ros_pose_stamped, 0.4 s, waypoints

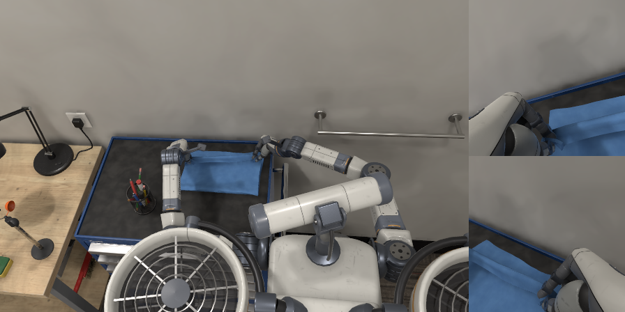R 517 212 65, -17 57 -80, 97 24 -3, 0, tips 5 40 123, 18 47 124, 6 45 62, -10 43 56, -22 42 51. L 502 460 57, 13 -13 -98, -94 -34 -8, 0, tips 10 -38 124, 18 -48 125, 6 -45 63, -10 -43 56, -22 -42 51. Camera -349 87 1239, 59 14 -80, 11 -99 -9
right_pose: {position: {x: 0.5166, y: 0.2118, z: 0.0654}, orientation: {x: -0.589, y: -0.745, z: -0.182, w: 0.256}}
right_gripper: {position: 0.0000}
right_thumb: {thumb_x: 0.0051, thumb_y: 0.0396, thumb_z: 0.1235}
right_index: {index_x: 0.0179, index_y: 0.0467, index_z: 0.1242}
right_middle: {middle_x: 0.0061, middle_y: 0.0449, middle_z: 0.0623}
right_ring: {ring_x: -0.0097, ring_y: 0.0433, ring_z: 0.0556}
right_little: {little_x: -0.0220, little_y: 0.0417, little_z: 0.0510}
left_pose: {position: {x: 0.5021, y: 0.4599, z: 0.0570}, orientation: {x: 0.813, y: -0.575, z: 0.091, w: 0.013}}
left_gripper: {position: 0.0000}
left_thumb: {thumb_x: 0.0100, thumb_y: -0.0385, thumb_z: 0.1243}
left_index: {index_x: 0.0179, index_y: -0.0482, index_z: 0.1246}
left_middle: {middle_x: 0.0060, middle_y: -0.0450, middle_z: 0.0626}
left_ring: {ring_x: -0.0098, ring_y: -0.0427, ring_z: 0.0557}
left_little: {little_x: -0.0217, little_y: -0.0415, little_z: 0.0512}

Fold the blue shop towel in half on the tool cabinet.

right_pose: {position: {x: 0.5338, y: 0.2098, z: 0.0291}, orientation: {x: -0.620, y: -0.723, z: -0.175, w: 0.251}}
right_thumb: {thumb_x: 0.0186, thumb_y: 0.0670, thumb_z: 0.1118}
right_index: {index_x: 0.0222, index_y: 0.0227, index_z: 0.1108}
right_ring: {ring_x: -0.0098, ring_y: 0.0435, ring_z: 0.0554}
right_little: {little_x: -0.0214, little_y: 0.0408, little_z: 0.0513}
left_pose: {position: {x: 0.5168, y: 0.4594, z: 0.0265}, orientation: {x: 0.832, y: -0.549, z: 0.058, w: 0.054}}
left_gripper: {position: 0.0001}
left_thumb: {thumb_x: 0.0180, thumb_y: -0.0659, thumb_z: 0.1123}
left_index: {index_x: 0.0215, index_y: -0.0247, index_z: 0.1119}
left_middle: {middle_x: 0.0060, middle_y: -0.0448, middle_z: 0.0632}
left_ring: {ring_x: -0.0099, ring_y: -0.0429, ring_z: 0.0553}
left_little: {little_x: -0.0213, little_y: -0.0415, little_z: 0.0513}
